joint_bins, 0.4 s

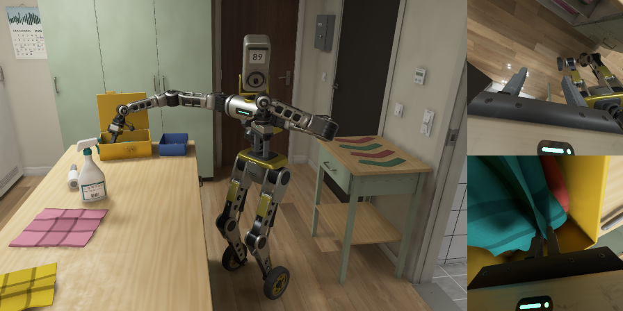R joints 96 61 -110 48 -72 57 30, 567 -571 55, 42 -3 -91, 66 69 29, 9. L joints 104 71 -75 112 105 -114 21, 359 330 222, 0 1 -100, -40 -92 -1, 70. Torso joints 422. Base. Camera 1404 1195 746, -66 -65 -37, -70 71 1

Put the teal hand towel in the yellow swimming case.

129 125 131 125 128 132 105 11 128 128 128 128 128 128 128 161 128 128 128 128
